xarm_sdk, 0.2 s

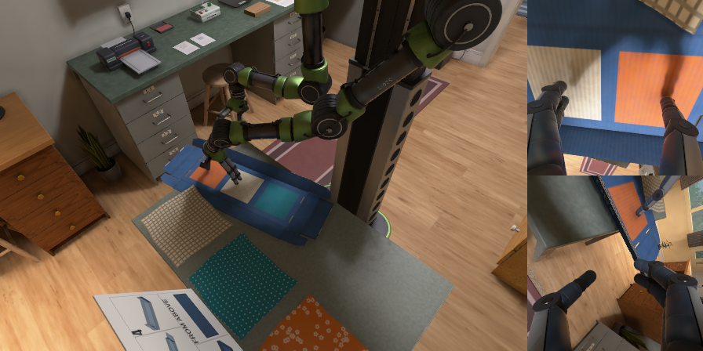R 305 -438 48, 75 16 -64, 66 -21 72, 52, tips 0 -35 145, 12 34 147, -12 34 147. L 458 -271 31, -2 8 -100, 27 -96 -9, 126, tips 0 75 146, 12 -74 146, -12 -74 146. Base. Camera 823 463 950, -39 -51 -77, -74 67 -7
right.set_servo_cartesian([304.5, -438.4, 48.4, 131.4, -15.5, 89.0])
right.set_gripper_position(354)
right.move_thumb(0.0, -35.4, 145.0)
right.move_index(11.5, 34.1, 146.6)
right.move_middle(-11.5, 34.1, 146.6)
left.set_servo_cartesian([457.8, -270.7, 31.0, -175.1, 0.0, 15.8])
left.set_gripper_position(850)
left.move_thumb(0.0, 74.7, 146.0)
left.move_index(11.5, -73.8, 146.4)
left.move_middle(-11.5, -73.7, 146.4)
base.move(0.0, 0.0, 0.0)

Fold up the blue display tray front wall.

right.set_servo_cartesian([297.6, -441.4, 48.0, 131.5, -15.5, 89.0])
right.set_gripper_position(357)
right.move_thumb(0.0, -35.6, 145.1)
right.move_index(11.5, 33.4, 146.1)
right.move_middle(-11.5, 33.4, 146.1)
left.set_servo_cartesian([473.2, -268.9, 26.7, -175.5, 0.1, 17.8])
left.move_index(11.5, -73.2, 146.7)
left.move_middle(-11.5, -73.0, 146.7)
base.move(0.1, -0.1, 0.0)
